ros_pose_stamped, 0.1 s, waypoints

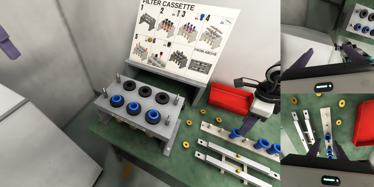R 405 -404 117, -12 -13 -98, 78 -63 0, 56. L 399 388 428, 0 0 -100, 0 -100 0, 128. Base. Head 3 49. Camera 148 4 592, 65 4 -76, 5 -100 0
right_pose: {position: {x: 0.4052, y: -0.4044, z: 0.1173}, orientation: {x: 0.900, y: 0.428, z: -0.081, w: 0.036}}
right_gripper: {position: 0.0556}
left_pose: {position: {x: 0.3992, y: 0.3884, z: 0.4277}, orientation: {x: 1.000, y: 0.000, z: 0.000, w: 0.001}}
left_gripper: {position: 0.1280}
base: {forward: 0.0000, left: 0.0000, turn_left: 0.000}
head: {pan: 0.054, tilt: 0.860}

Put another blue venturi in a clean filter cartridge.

right_pose: {position: {x: 0.4052, y: -0.4065, z: 0.1057}, orientation: {x: 0.900, y: 0.427, z: -0.080, w: 0.038}}
left_pose: {position: {x: 0.3982, y: 0.3889, z: 0.4275}, orientation: {x: 1.000, y: 0.000, z: 0.000, w: 0.001}}
base: {forward: 0.0000, left: 0.0001, turn_left: 0.000}
head: {pan: 0.057, tilt: 0.861}
